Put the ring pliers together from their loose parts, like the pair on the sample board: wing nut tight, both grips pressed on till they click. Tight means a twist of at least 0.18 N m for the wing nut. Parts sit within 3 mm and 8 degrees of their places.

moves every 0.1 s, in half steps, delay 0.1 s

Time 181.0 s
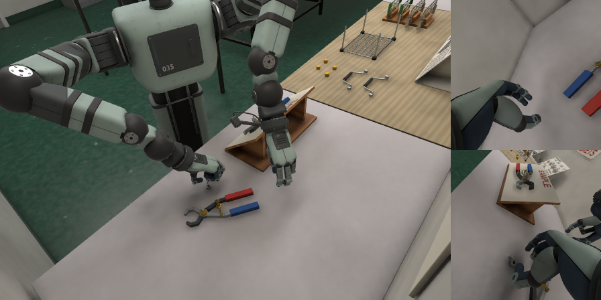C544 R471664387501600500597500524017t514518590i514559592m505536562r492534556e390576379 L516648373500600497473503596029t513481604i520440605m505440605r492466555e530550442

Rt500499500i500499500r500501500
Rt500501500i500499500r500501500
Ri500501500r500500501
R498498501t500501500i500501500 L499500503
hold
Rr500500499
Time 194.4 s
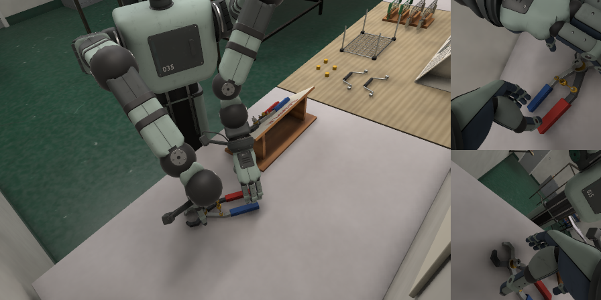C544 R465659363500600501463499593081t513489603i518589604m503590605r490590602e436575389 L495661372501600497474503597037t513485605i518436605m503436605r490435602e515557430

R499500504t500508502i500491502m500497500r500493500 L496520499505498503500
Rt500502501i500496501r500498500 L496526499504498501500
R499500503t500503500i500497500m500495500r500497500 L498524501
R497500503t500504500i500497500m500493500r500496500 L499518503
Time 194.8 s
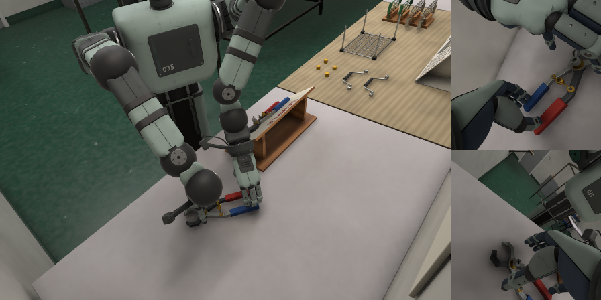C544 R465659363500600501463499593077t513495605i518582606m503587605r490585602e436575389 L495664371500600500473500596037t513485605i518436605m503436605r490435602e514560428

Rt500506500i500495500r500494500 L500518506
R499502503t500508500m500494500r500493500 Li500498500
Rt500505500i500496500m500495500
R500504500t500506500i500494500m500492500r500493500
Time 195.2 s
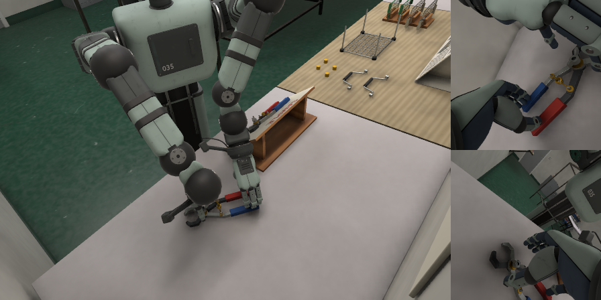C544 R465659364500600501463500593066t513500605i518578606m503580605r490579602e436575389 L495665371500600499473501596036t512485604i518437605m503436605r490435602e514561427

Ri500491500m500491500r500492500
Rt500504500i500496500m500495500r500496500 Li500498501
Rt500505500i500497500m500495500r500495500
Ri500497500m500495500r500495500 Li500497501
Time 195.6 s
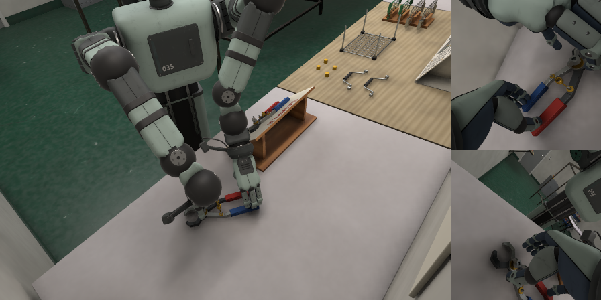C544 R465660364500600501463500593052t513506605i518570606m503571605r490571602e436576389 L495665371500600499473501596036t512485604i518437605m503436605r490435602e514561427

Rt500504500m500495500
Rt500504500i500496500m500496500r500496500
Rt500504500i500496500
Rt500502500i500498500 Li500496501
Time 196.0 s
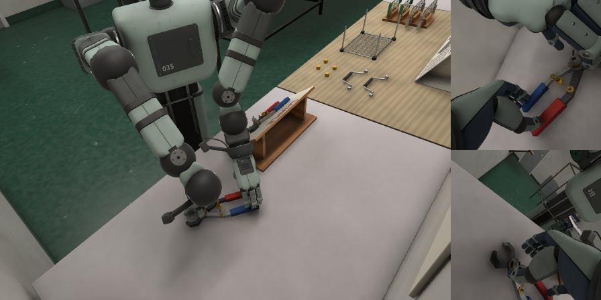C544 R465660364500600501463500593043t513511605i517567606m504566605r490566602e436576389 L495665371500600499473501596036t512485604i517437605m503436605r490435602e514561427

Rt500511499i500493499m500496499
Rt500502500i500499500m500499500
Ri500499500m500499500r500499500 Lt501500501i501495501
Rt500497500
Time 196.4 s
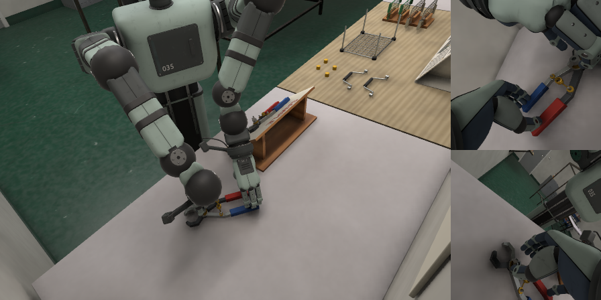C544 R465660364500600501463500593032t513518604i517562605m504563605r490565602e436576389 L495665371500600498473502596036t512485604i517437605m503436605r490435602e514561427

Rt500499500
R500502500
Li500495500
Lt501501500
hold
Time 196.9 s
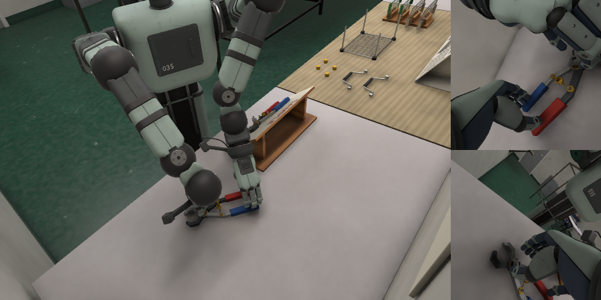C544 R465660364500600501463500593035t513515605i517563606m504563605r490564602e436576389 L495665371500600499473501596036t513485605i518437605m503436605r490435602e514561427

Li500495500
hold
R501502502
R501506502 L499518504t501501500
R498510501t500503500i500496500m500497500r500496500
R500510500t500505500i500494500m500495500r500495500
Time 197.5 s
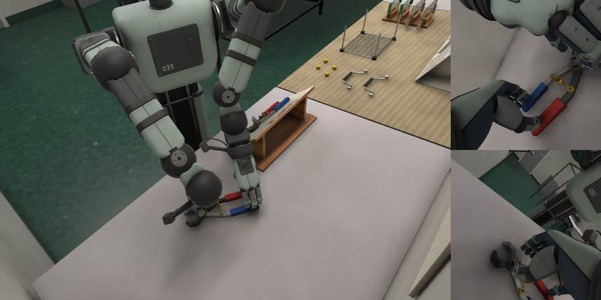C544 R465661364500600501463499593035t513516605i517563606m504563605r490564602e436576389 L495665371500600499473501596037t513485604i518436605m503436605r490435602e514561427

R500508500i500494500m500495500r500495500
R500504500500504500500t500505500i500494500m500495500r500495500 Li500495501
R498502501500512500500t500504500i500494500m500495500r499495500
R499500503500520500500t500504500i500494500m500495500r499494500
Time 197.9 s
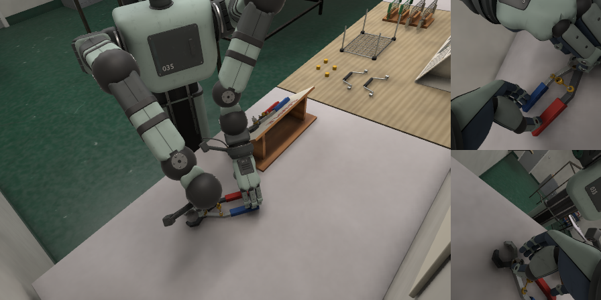C544 R465662364500600501465499594022t513521605i517555606m504557605r490558602e436577388 L495665371500600499473501596037t513486604i518436605m503436605r490435602e514561427

R499500503500536500500t500504500i500493500m500495500r500494500
R500500506500558500500t500504500i500493500m500495500r500494500
R498500507500578500500t500505500i500493500m500495500r500494500
R499500509500596500500t499500500i500493499m500495500r500494500
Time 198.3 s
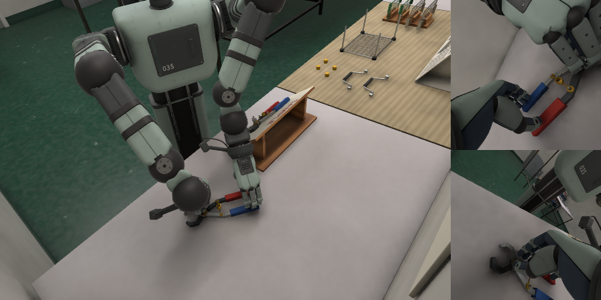C544 R465662365501600500499500600012t513524605i517547606m504551605r489551603e429576385 L495665371500600499473501596037t513486604i518436605m503436605r490435602e514561427

R501500510500608500500m500495500r500499499e394480476 Lt501500501
R503500510501614502500m500495500e391480486
R507500508500614500500t502512497i500495498m500498498r501496498e395486493
R508500506500614500500t504524492i499490496m500496497r501496498e405494498 Lm500500501
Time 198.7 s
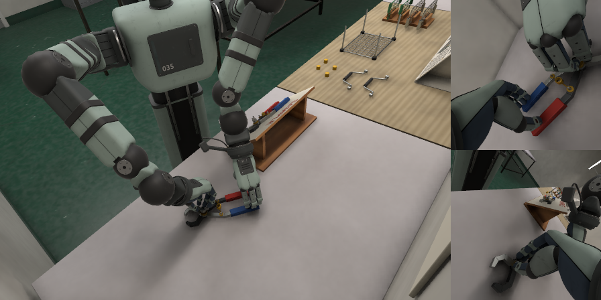C544 R466662367500600500571500571008t511523605i517541605m503547606r489551603e407571380 L495665371500600499473501596037t512485605i518436605m503436605r490435602e514561427

R508500506500614500500t506532486i498485492m500493495r501495498e423496503 Lt501500500
R510500505498614501500t504527487m501490495e449496505
R509500501498608501500i498485492
R508500500500592500500t505525488
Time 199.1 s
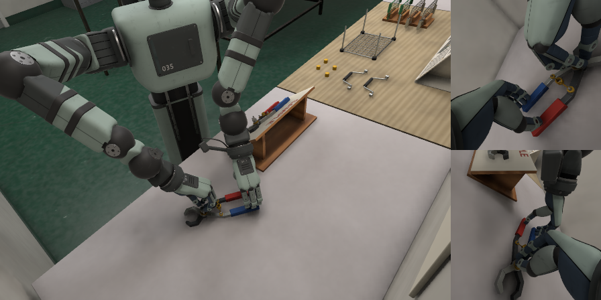C544 R468662368500600499600500494000t511531604i518539604m504548605r490547601e391570381 L495665371500600499473501596038t512486605i518436605m503436605r490435602e514561427

R506500500500566500500t503514495i498492496m500494498r500499500
R503500501500534500500t500501500i500499500m499499500r500499500
Rt500499500i501500500m499501500r500500499
R498500501i503500500r500501499 Lt502499500
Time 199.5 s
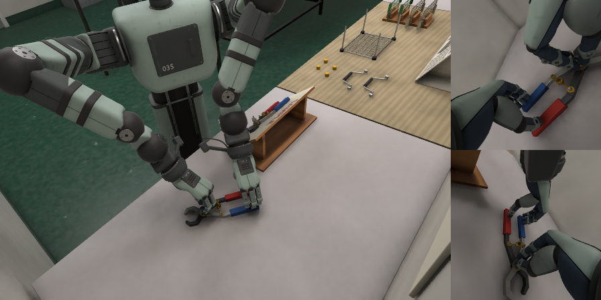C544 R469662367501600499590499456002t511529604i516541605m504548605r490548602e393568381 L495665371500600499473501596038t512486605i518436605m503436605r490435602e514561427

Rt501500499i501501499m500502499 Lm500499500
Rt500499500i501504501m500502500r500501500
Rt500496500i500505499m500505500r500504500 Lt502498500
Rt501491500i500516498m500508500r500508501
Rt501489500i500521497m500510500r500511501
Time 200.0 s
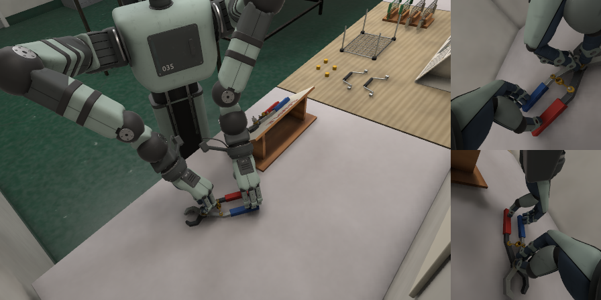C544 R469662368501600500590499456006t511527604i518542605m503551605r490550601e393568381 L495665371500600498473501596038t512486604i518436605m503436605r490435602e514561427

Rt501489501i500518500m500510501r500510501 Li501496501
Rt501494501i500511502r500507500
Ri499504502
Rm500501500
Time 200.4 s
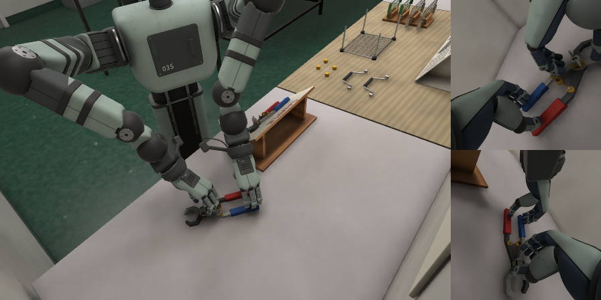C544 R469662368501600499590499456034t512516605i518562604m503562605r490562602e393568381 L495665371500600498473502596038t513486604i518436606m503435605r490435602e514561427

Li500497500m500501500
R502498499
R502496499
R500492500500496500500
R498490501500488500500
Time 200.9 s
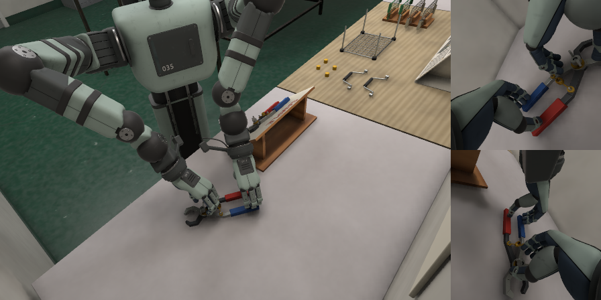C544 R469662367501600500590499456036t513515605i517564605m503563606r490564602e393568381 L495665371500600499473501596038t513486604i518436605m503436605r490435602e514561427

R498490501501472502500
R496492501501448502500
R494496502500424500500 Lt502497501i500497501
R492498500500406500500
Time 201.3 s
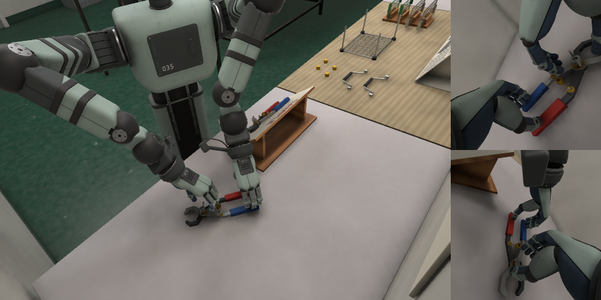C544 R468660368500600500597500476036t513515605i517564605m503563606r490564602e391567382 L495665371500600499473501596038t513486604i518436605m503436605r490435602e514561427

R491500499502396499500
R492502496502392499500 Lt502498500
R492502496502392499500
R494500494502392499500
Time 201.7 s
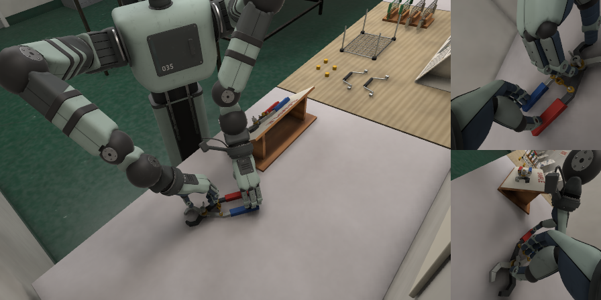C544 R466660367501600499587500549036t513515605i517564605m503563606r490564602e397568381 L495665371500600499473501596037t512485605i518436606m503436605r490435602e514561427

R496500493502392499500 Li500497500
R498500492500392500500
R500500492500392500500
R500500492500394500500
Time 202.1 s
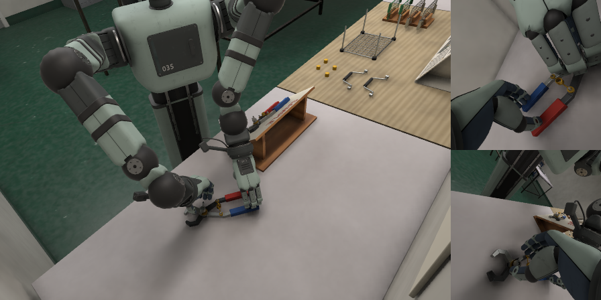C544 R465660365501600500525500597036t513515605i517564605m503563606r490564602e419572382 L495665371500600499473501596037t512486605i518436605m503436605r490435602e514561427

R501500491500402500500 Lt502497499i500498500
R502500493501418502500 Lm500499500
R503500497501442502500e542522520
R502502499500472500500 Lt502497500
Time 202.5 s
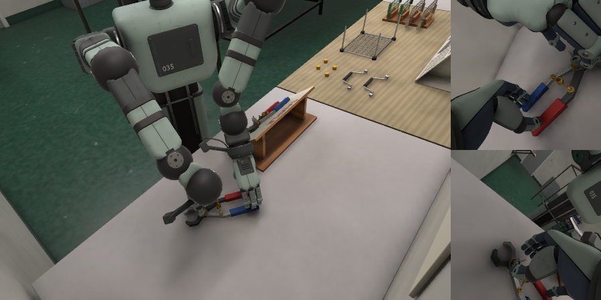C544 R465660364501600501455500589036t513515605i517564605m503563606r490564602e437577389 L495665371500600499473501596037t512486604i518436605m503436605r490435602e514561427

hold
R497500499500500500500
Li500499501
R500500500500494500500
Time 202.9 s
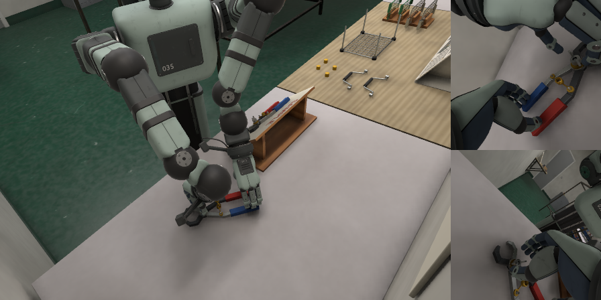C544 R465660363500600501444500583036t513515605i517564605m503563606r490564602e440578390 L495665371500600499473501596038t513486604i518435605m503436605r490435602e514561427

R502502499500484500500
R501502497500466500500e517520507
R503500497500448500500e523528512
R503500497500442500500
